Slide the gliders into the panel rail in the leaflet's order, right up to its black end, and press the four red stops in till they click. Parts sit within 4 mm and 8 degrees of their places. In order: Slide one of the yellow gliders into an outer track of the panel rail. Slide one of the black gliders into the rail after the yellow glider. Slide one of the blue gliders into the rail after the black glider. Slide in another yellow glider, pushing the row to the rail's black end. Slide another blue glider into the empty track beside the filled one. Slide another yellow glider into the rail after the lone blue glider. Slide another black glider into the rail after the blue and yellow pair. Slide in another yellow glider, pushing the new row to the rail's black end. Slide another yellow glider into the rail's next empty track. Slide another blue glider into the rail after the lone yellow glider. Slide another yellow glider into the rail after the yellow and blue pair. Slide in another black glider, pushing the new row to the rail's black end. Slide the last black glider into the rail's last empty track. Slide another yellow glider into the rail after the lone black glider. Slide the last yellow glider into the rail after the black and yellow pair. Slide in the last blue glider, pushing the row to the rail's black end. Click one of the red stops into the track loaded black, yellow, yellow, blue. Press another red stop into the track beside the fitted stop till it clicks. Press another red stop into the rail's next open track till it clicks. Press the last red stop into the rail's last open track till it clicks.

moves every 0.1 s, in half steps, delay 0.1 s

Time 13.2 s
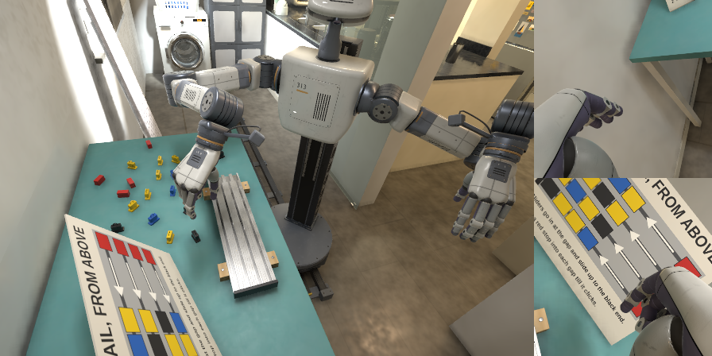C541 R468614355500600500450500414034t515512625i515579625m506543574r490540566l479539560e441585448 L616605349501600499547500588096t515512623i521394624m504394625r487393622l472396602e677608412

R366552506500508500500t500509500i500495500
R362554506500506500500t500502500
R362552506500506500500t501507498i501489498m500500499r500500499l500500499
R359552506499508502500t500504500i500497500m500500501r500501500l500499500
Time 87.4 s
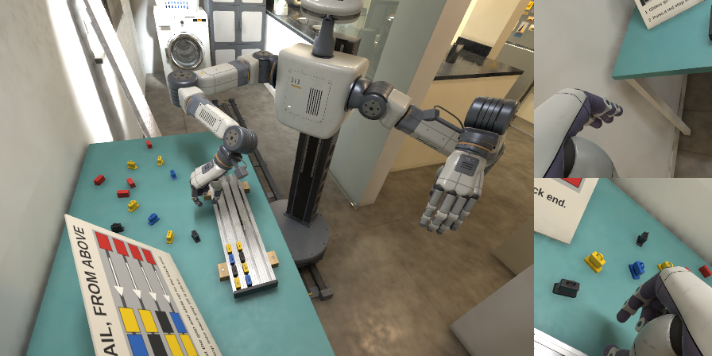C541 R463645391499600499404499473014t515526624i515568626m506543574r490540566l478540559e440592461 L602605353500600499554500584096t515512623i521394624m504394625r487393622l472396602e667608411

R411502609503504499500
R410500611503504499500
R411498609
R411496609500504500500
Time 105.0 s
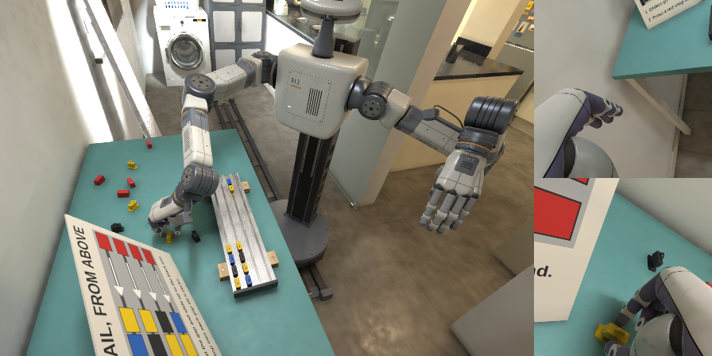C541 R441658367500600500400500495007t515530624i515562626m506543574r490540566l478539559e454589448 L602605354501600499554500584096t515512623i521394624m504394625r487393622l472396602e667608411

R500500500t500504500i501494500
Rt500504500i500494500
Rt501504499i501495498m500500499
R500498500t501509497i502491496m500500497r500500498l500500498
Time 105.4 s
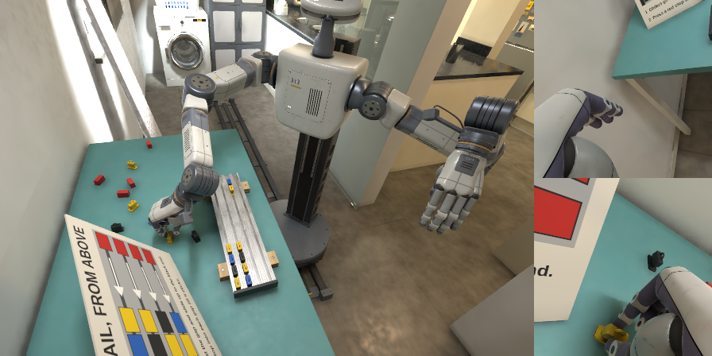C541 R441658367500600500400500495002t515533625i516557627m506543574r490540566l478539559e454589448 L602605354501600499554500584096t515512623i521394624m504394625r487393622l472396602e667608411

R500486500t501513495i502487494r500500497l501500497
R501470503i502488495m500500497r500500497
R505450515t501513496i502487495m500500497r500500497l501501497
R513438532500498500500m500500497r500500497
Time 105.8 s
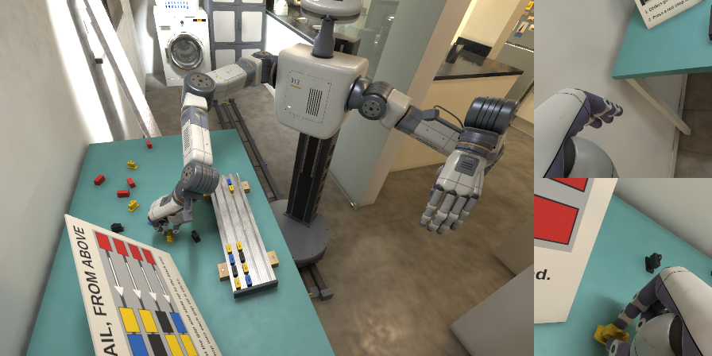C541 R441655367499600500400500496001t515534624i516555625m506543571r490540563l479539557e454588448 L602605354501600499554500584096t515512623i521394624m504394625r487393622l472396602e667608411

R522440559500494500500m500500497r500500497l500500498
R534452585500492500500t502513496m500500497r500500497l500500498
R543474609501490498500
R549492622501488498500m500500497r500501497l500501498
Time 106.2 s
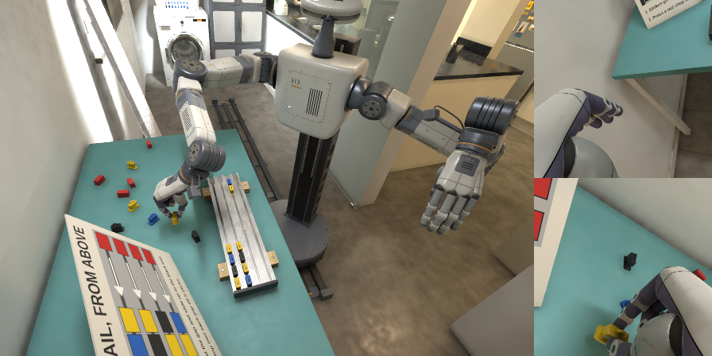C541 R445644377499600500400499492001t515534624i516555625m506544567r490540559l479540554e445579456 L602605354501600499554500584096t515512623i521394624m504394625r487393622l472396602e667608411

R553502630501488498500
R554502628501488498500
R555500627503488499500m500501498r500501499l500501499
R555498627503488499500e472480553
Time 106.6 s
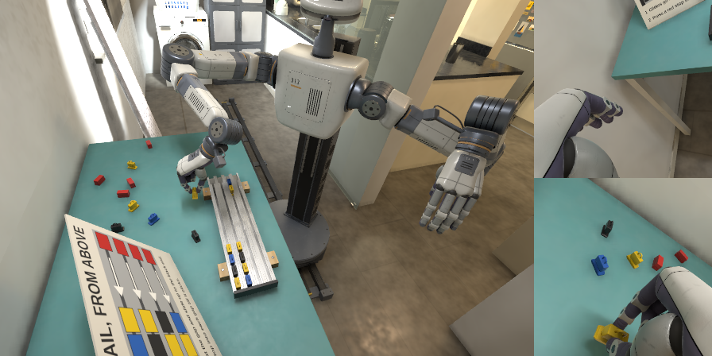C541 R455643401499600499401499484001t515534624i516555625m506544565r490541557l478541552e434574470 L602605354501600499554500584096t515512623i521394624m504394625r487393622l472396602e667608411

R554498628503488499500e477482549
R551500626503488499500r499502499e480490544
R544510615503490499500
R537522596501492498500
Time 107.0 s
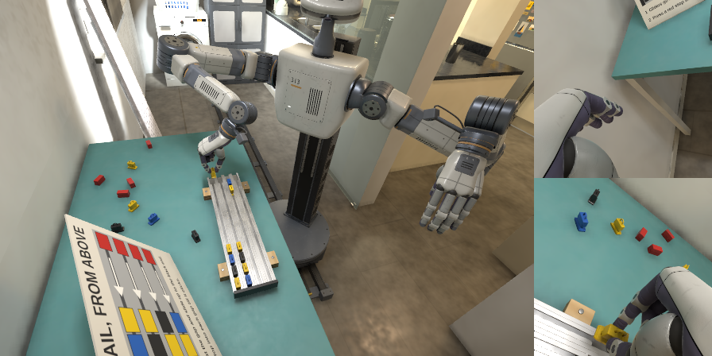C541 R466643425499600499403499476001t515534624i516555625m507545563r490542556l478542551e428571480 L602605354501600499554500584096t515512623i521394624m504394625r487393622l472396602e667608411

R526536568501494498500
R517542544
R509540520503498499500
R505532508
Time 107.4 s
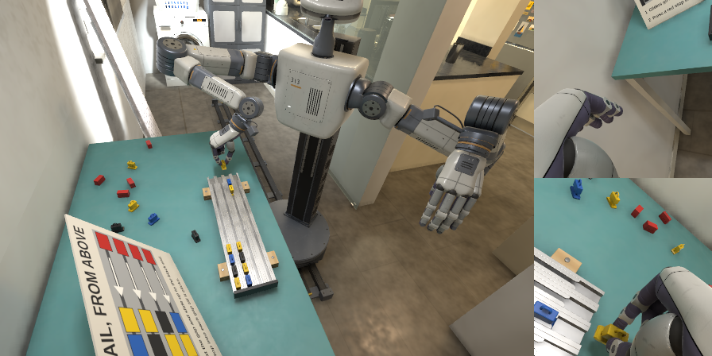C541 R471648440500600499404499472001t515534624i516555625m507545563r490543556l478542551e426575483 L602605354501600499554500584096t515512623i521394624m504394625r487393622l472396602e667608411

R502518501
hold
hold
R500500500
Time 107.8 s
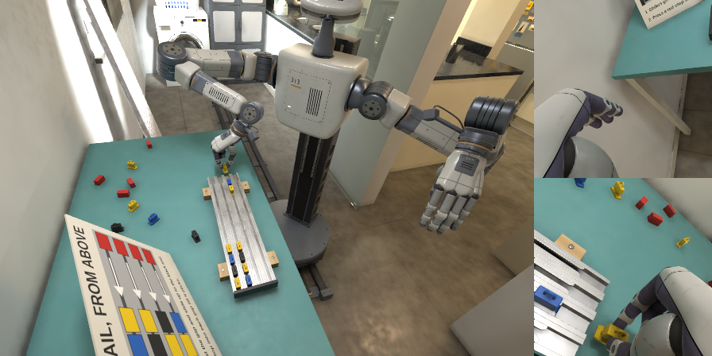C541 R472652441500600500404500472001t515534624i516555625m507545563r490543556l478542551e427578482 L602605354501600499554500584096t515512623i521394624m504394625r487393622l472396602e667608411

hold
R503502492
R506506483500504500500
R510508473
R511508467
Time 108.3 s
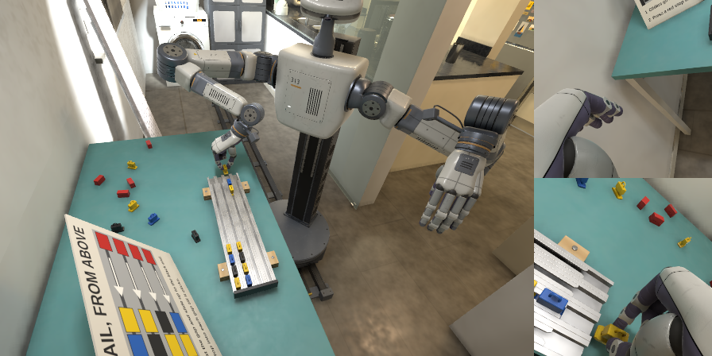C541 R472653439500600500404500473001t515534624i516555625m507545563r490543556l478542551e427578481 L602604354501600499554500584096t515512623i521394624m504394625r487393622l472396602e667608411

R511508464
R511512464
R513512461
R516510456
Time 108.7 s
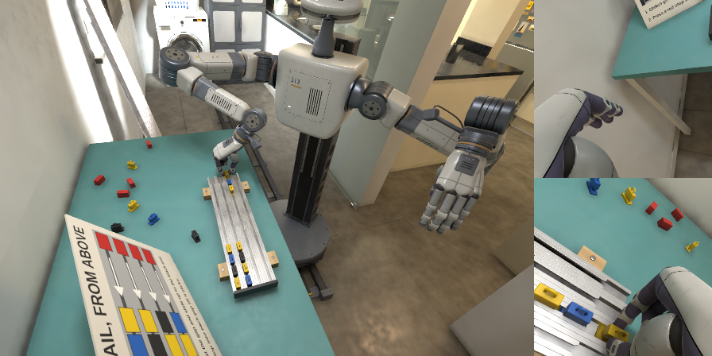C541 R474654432500600500404500473001t514534624i516555625m507545563r490543556l478542551e430579475 L602604354501600499554500584096t515512623i521394624m504394625r487393622l472396602e667608411

R516506451
R515502453
R512502462t502506498i501494498
R507500478t500501500i500499500
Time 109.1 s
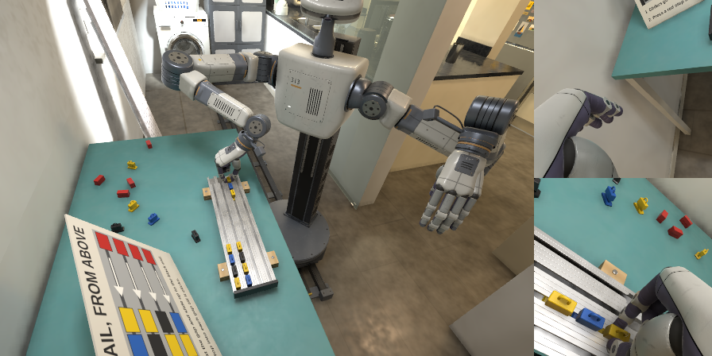C541 R477655424500600500404500473001t514534624i516555625m507545563r490543556l478542551e434580469 L602605354501600499554500584096t515512623i521394624m504394625r487393622l472396602e667608411

R504500490t500498500i500502500
Rt500496500i500504500
Rt500492500i499511500m500500502r500499502l500499501
Rt501493500i499511500m500500504r501496504l501497503
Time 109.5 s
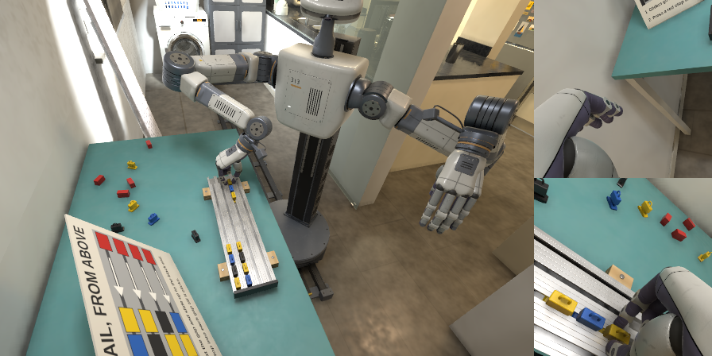C541 R478655422500600500404500473007t514530624i516559625m507545563r490543556l478542551e435580467 L602605354501600499554500584096t515512623i521394624m504394625r487393622l472396602e667608411

Rt501498500i499507500m500499504r500499505l500499504
Rm500498505r500499503l500499503
Rm500499505r500501504l500501504
Rm500500503
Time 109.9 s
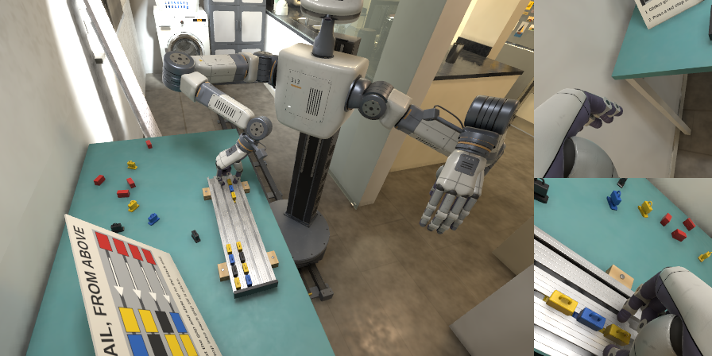C541 R478655422500600500404500473014t515526624i515568625m507543569r490541561l478540555e435580467 L602605354501600499554500584096t515512623i521394624m504394625r487393622l472396602e667608411

R499500502i500499500m500500502r500501503
Rm500500502r500500502l500500501
hold
Rm500500502r500499501
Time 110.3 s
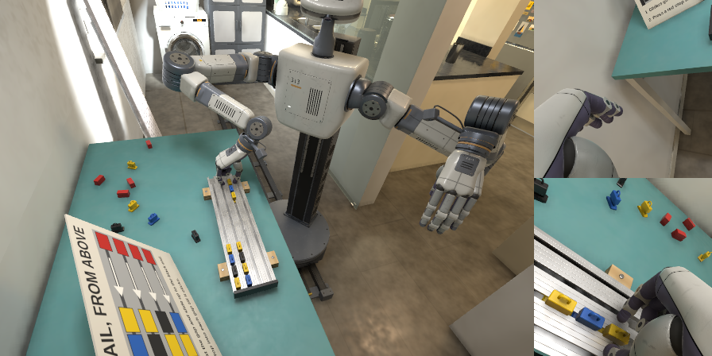C541 R478655422500600500404500473014t515526624i515567626m507543573r490541565l478540558e435580467 L602605354501600499554500584096t515512623i521394624m504394625r487393622l472396602e667608411

Rm499501502r500499501l501499501
hold
R500492500
R499482497l500500501
R495468485500498500500
R489460469500494500500
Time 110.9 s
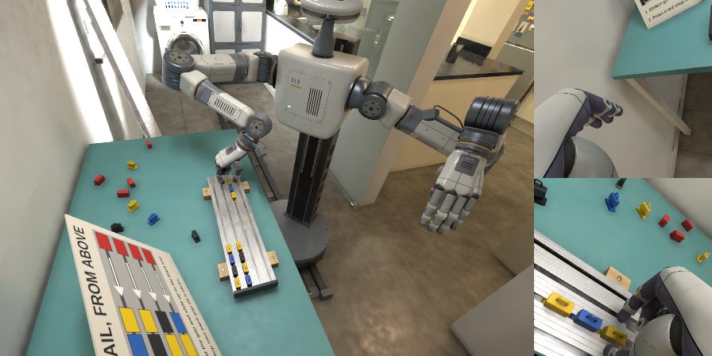C541 R478652422500600500404500473014t515526624i515567626m506544574r490540566l479539559e435579467 L602605354501600499554500584096t515512623i521394624m504394625r487393622l472396602e667608411

R477464443500488500500
R465474417500480500500
R452486392500474500500
R445496381500472500500
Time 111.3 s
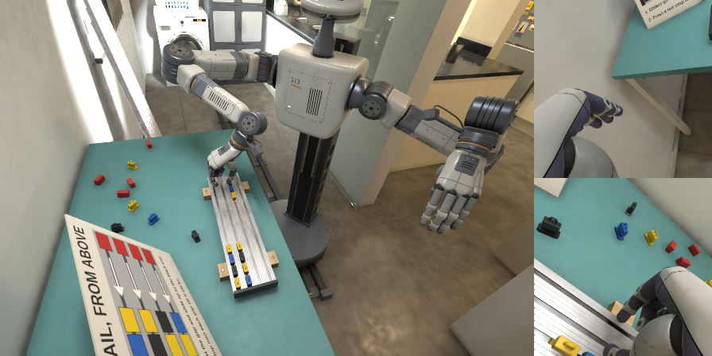C541 R473646409500600500407500464014t515526624i515567626m506544574r490540566l478539560e435575468 L602605354501600499554500584096t515512623i521394624m504394625r487393622l472396602e667608411

R442502374497472501500
R443504375497472501500
R449504386497474501500
R457502403499478502500
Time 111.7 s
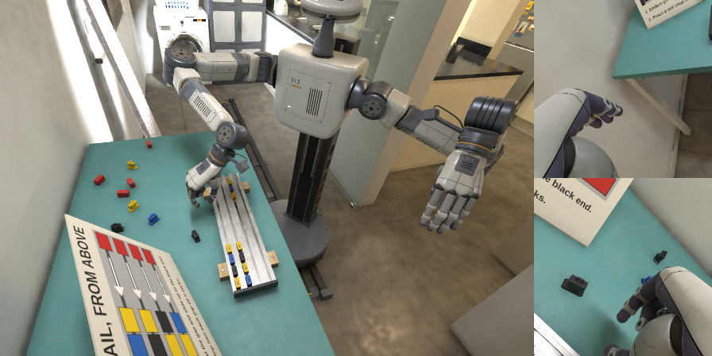C541 R462646385500600501415500447014t515526624i515567626m506544574r490540566l478539560e437576465 L602605354501600499554500584096t515512623i521394624m504394625r487393622l472396602e667608411

R470502432497484501500
R482502458498488499500
R491502480
hold
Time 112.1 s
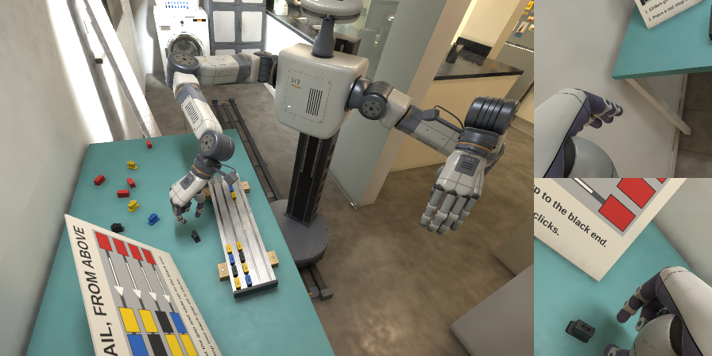C541 R456646373500600500421500439014t515527624i515567626m506544574r490540566l478539560e440578461 L602605354501600499554500584096t515512623i521394624m504394625r487393622l472396602e667608411

R501500498
hold
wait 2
R507516493
R512532484
